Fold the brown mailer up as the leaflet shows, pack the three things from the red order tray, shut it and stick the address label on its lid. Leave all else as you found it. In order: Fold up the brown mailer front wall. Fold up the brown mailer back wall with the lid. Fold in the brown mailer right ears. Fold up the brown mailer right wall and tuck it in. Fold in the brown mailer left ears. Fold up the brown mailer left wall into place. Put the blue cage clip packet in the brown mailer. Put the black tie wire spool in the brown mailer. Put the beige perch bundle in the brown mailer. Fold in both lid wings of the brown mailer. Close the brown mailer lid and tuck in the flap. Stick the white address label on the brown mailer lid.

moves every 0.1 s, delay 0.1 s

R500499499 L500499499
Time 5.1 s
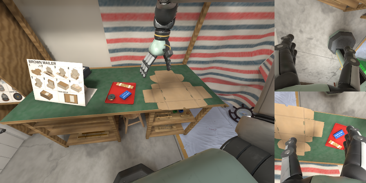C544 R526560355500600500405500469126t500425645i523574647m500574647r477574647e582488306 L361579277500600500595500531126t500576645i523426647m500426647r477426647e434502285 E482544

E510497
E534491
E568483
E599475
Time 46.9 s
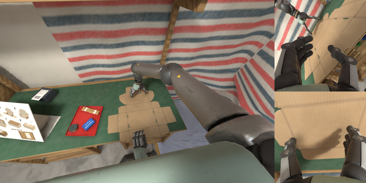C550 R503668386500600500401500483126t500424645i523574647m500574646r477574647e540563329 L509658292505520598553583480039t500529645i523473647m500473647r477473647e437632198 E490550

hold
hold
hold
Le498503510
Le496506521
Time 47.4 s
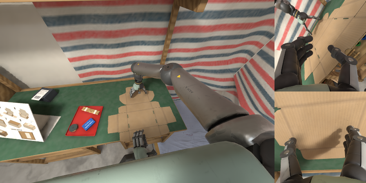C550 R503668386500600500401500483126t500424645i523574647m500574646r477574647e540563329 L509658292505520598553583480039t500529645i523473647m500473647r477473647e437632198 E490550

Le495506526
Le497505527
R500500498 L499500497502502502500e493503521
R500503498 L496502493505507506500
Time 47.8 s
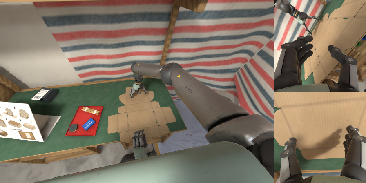C550 R503668386500600500401500483126t500424645i523574647m500574646r477574647e540563329 L509658292506519598552583480039t500530645i523473647m500473647r477473647e435635210 E490550

R500505498 L493503489507511509500e472496502
R499506498 L492503489508512510500e469494497
R500506498501500501500 L493503489508513510500e469492495
R500507499 L494503489508513510500
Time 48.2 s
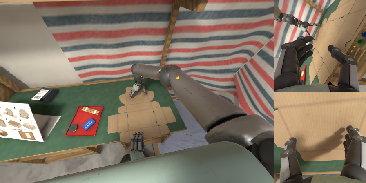C550 R503671385500600500401500483126t500424645i523574647m500574646r477574647e540565329 L507659287521511597536592482039t500530645i523473647m500473647r477473647e422632209 E490550

R501505500 L494503489508513510500
R500505499 L493503490509513510500
R501503499 L493503490509513510500
R501502498 L494502490508513510500
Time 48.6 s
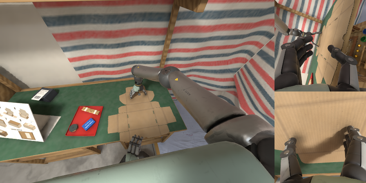C550 R503674386500600500401500483126t500424645i523574647m500574646r477574647e539567328 L504661283538503592519598489039t500530645i523473647m500473647r477473647e410629213 E490550

L495505490507512509500
R501501498 L498513493506509507500
R501501499 L499520495505507505500
L500522495503505504500
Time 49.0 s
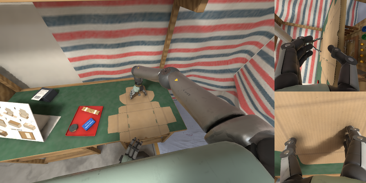C550 R504674385500600500401500483126t500424645i523574647m500574646r477574647e539568328 L503666280551500586506600496039t500530645i523473647m500473647r477473647e404626216 E490550

R500500499 L501521494503505504500
R500500499 L501521495503505504500
R501500499 L501518496503505504500
L500510498
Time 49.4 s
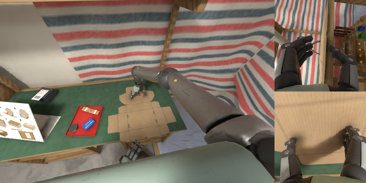C550 R503675386500600500401500483126t500424645i523574647m500574646r477574647e538568328 L503675278557499582500600500039t500530645i523473647m500473647r477473647e406627217 E490550

hold
hold
L501499499
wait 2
Rt500500501 L502499499
hold
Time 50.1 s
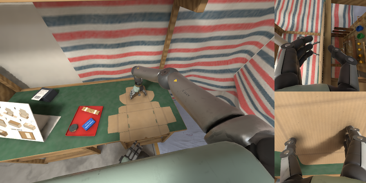C550 R503675386499600500401500483126t500424645i523574647m500574646r477574647e538568328 L503676278557500582500600500039t500530645i523473647m500473647r477473647e406627217 E490550

hold
hold
R501500496
R502500493
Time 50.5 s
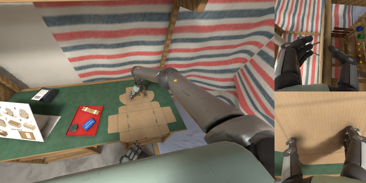C550 R503675386500600500401500483126t500424646i523574647m500574646r477574647e539568328 L504676278557500582500600500039t500530645i523473647m500473647r477473647e406627217 E490550

R502501491t500501500
R502500491
R502500491t500501499
R502500491
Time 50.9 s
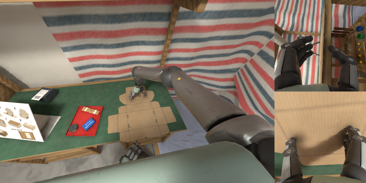C550 R504675383500600501401500483126t500424645i523574647m500574646r477574647e543566329 L504676278557500582500600500039t500530645i523473647m500473647r477473647e406627217 E490550

R502500491
R503499492
R502499492
R501499492
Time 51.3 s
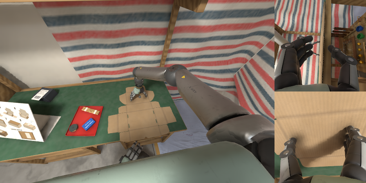C550 R504675380500600500401500483126t500425644i523574647m500574646r477574647e547565330 L504676278557500582500600500039t500530645i523473647m500473647r477473647e406627217 E490550

hold
Rt500500501
R501499499
hold
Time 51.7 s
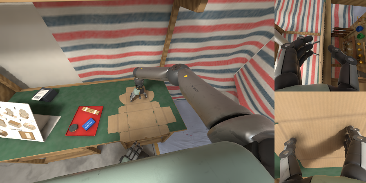C550 R504675378499600500401500483126t500424645i523574647m500574646r477574647e549565330 L504676278557500582500600500039t500530645i523473647m500473647r477473647e406627217 E490550

L500500501
L499500506
L499500512
L498499515
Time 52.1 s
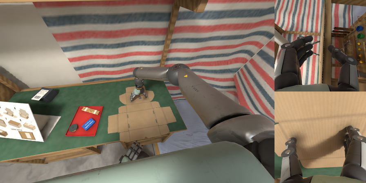C550 R505674378500600500401500483126t500425645i523574647m500574646r477574647e549565330 L503676279557500582500600500039t500530645i523473647m500473647r477473647e406627218 E490550

L498499515
L498498515
Rt500500499 L499498514
L500496508
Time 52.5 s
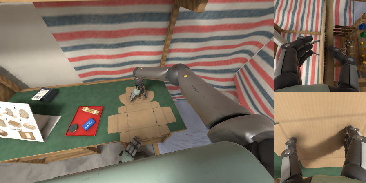C550 R505674378500600500401500483126t500425645i523574647m500574646r477574647e549565330 L502675286557500582500600501039t500530645i523473647m500473647r477473647e405627221 E490550

Rt500499499 L500494502
Rt500499500 L499493500
L500492500
L501492500
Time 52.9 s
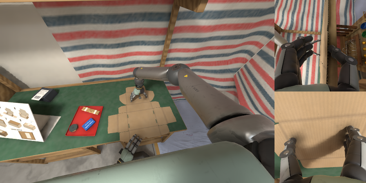C550 R505674378500600500401500483126t500424644i523574647m500574646r477574647e549565330 L502673288557500582500600500040t500530645i523473647m500473647r477473647e403626222 E490550

L500493501
Rt500501500 L500494501
L500494502t500498500
L500495502e497499506
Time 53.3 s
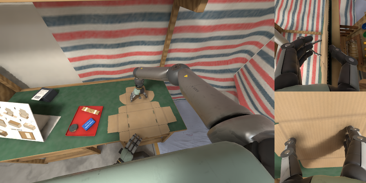C550 R505674378500600500401500483126t500424645i523574647m500574646r477574647e549565330 L502670288557500582500600500041t500531645i523473647m500473647r477473647e401625222 E490550

L500495501t500498501
L500494502
L500493504
L499493506t500498500
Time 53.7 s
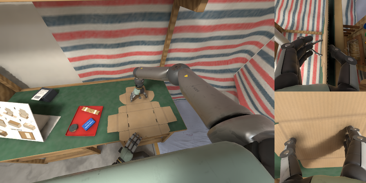C550 R505674378500600500401500483126t500424644i523574647m500574646r477574647e549565330 L502668289557500582500600500040t500530646i523473647m500473647r477473647e400624224 E490550

L499494507
L500492506
L500488506t500499499
L499486508
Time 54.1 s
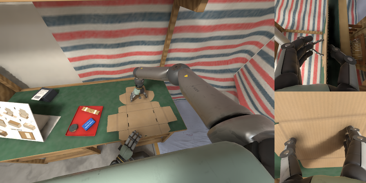C550 R505674378500600500401500483126t500424645i523574647m500574646r477574647e549565330 L501665292557500582500600500039t500529646i523473647m500473647r477473647e398623225 E490550

L499484510
L499480510
Rt500500501 L499477510
L498474512t500500499e489491512
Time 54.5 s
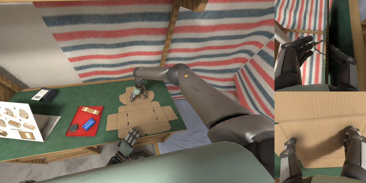C550 R505674378499600500401500483126t500424645i523574647m500574646r477574647e549564330 L501657297557500582500600500039t500529645i523473647m500473647r477473647e395621228 E490550

L498473514
L498474517t500501500
L499475518500500500500t500500501
L498477519497500499500
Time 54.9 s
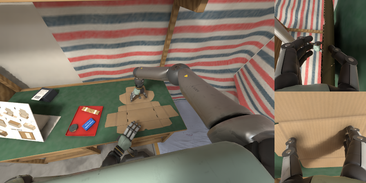C550 R505674378500600500401500483126t500424645i523574647m500574646r477574647e549565330 L500646303557500582500600500040t500530644i523473647m500473647r477473647e391617233 E490550

L496480519495500499500
L497488511496500500500
L500495504
Rt500500499 L501498500t500498500
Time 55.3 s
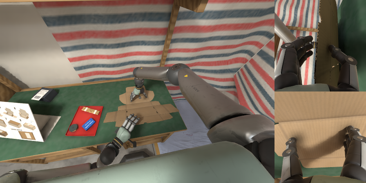C550 R505674378500600500401500483126t500424645i523574647m500574646r477574647e549565330 L498640309557505582500600494040t500530645i523473647m500473647r477473647e388615235 E490550

hold
Lt500498499
R501499499500499500500
R501494499500495500500t500501500
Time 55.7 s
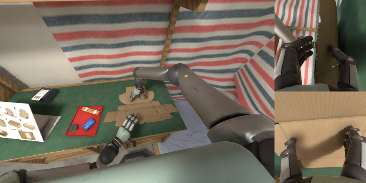C550 R505674378500600500401500483126t500424644i523574646m500574646r477574647e549564330 L498640310557504582500600494040t500530645i523473647m500473647r477473647e388615235 E490550

R501489498500492500500e499488502
R500486498500490500500
R500486499500489500500
R500491499500486500500t500499500i500499500
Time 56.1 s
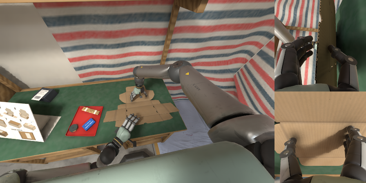C550 R505670378499600500404499471126t500425645i523574646m500574646r477574647e550559331 L498640309557504582500600494039t500529645i523473647m500473647r477473647e388615235 E490550

R499495499500484500500
R499498498500483499500
R499499498501483499500
R499499498501482500500 Lt500500501
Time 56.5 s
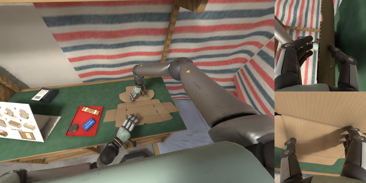C550 R504669378500600500414500449126t500424644i523574646m500574646r477574647e549557331 L498640309557504582500600494039t500529645i523473647m500473647r477473647e388615235 E490550

R499498498500482500500i500499501
R499498498500483500500e497502500
R499499499500483500500 Lt500499500
R500499498500483500500
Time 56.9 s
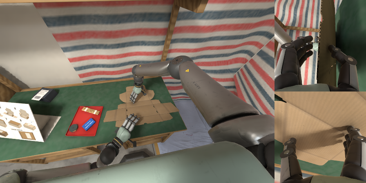C550 R503668378499600500430500429126t500424644i523574647m500574646r477574647e548556331 L498640309557504582500600494040t500530646i523473647m500473647r477473647e388615235 E490550

R499498498501482500500e498500501
R499498498501482500500 Lt500498499
R500499498500483500500e498502500
R500499498500483500500
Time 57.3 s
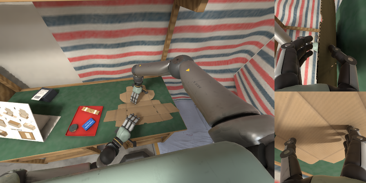C550 R503667377500600500451500413126t500424644i523574647m500574646r477574647e548555331 L498640309557504582500600494040t500530645i523473647m500473647r477473647e388615235 E490550

R500500498501483500500e499505500
R499499499501484500500
R501501498500484500500i500499500
R500501498500483500500e497503500
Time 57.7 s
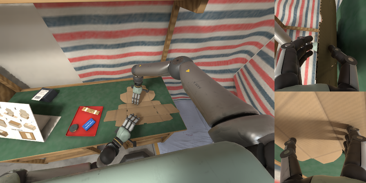C550 R502668377500600500474500403126t500424644i523574647m500574646r477574647e548557331 L498641309557504582500600494040t500530645i523473647m500473647r477473647e388615235 E490550

R499500499501484500500
R500501498501484500500i500499500
R500500498501483500500 Lt500498499
R500501498501483500500e498504501
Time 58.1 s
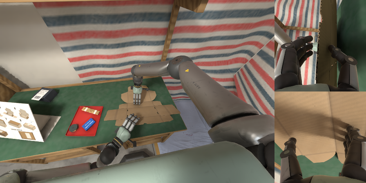C550 R502668377500600500499500400126t500424644i523574647m500574646r477574647e547555331 L498640309557504582500600494040t500530645i523473647m500473647r477473647e388615235 E490550

R499501499501485500500
R501504500500491500500e497508499
R501506500i500501500
R501508499 Lt500497500
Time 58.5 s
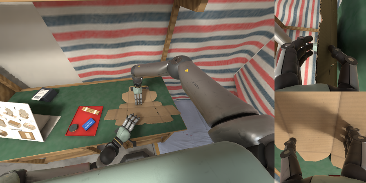C550 R502669377500600500517500401126t500424644i523573647m500574646r477574647e547557331 L498640309557504582500600494040t500530644i523473647m500473647r477473647e388615235 E490550

R501507499 Lt500497500
R501508498
R501508498
R501507499
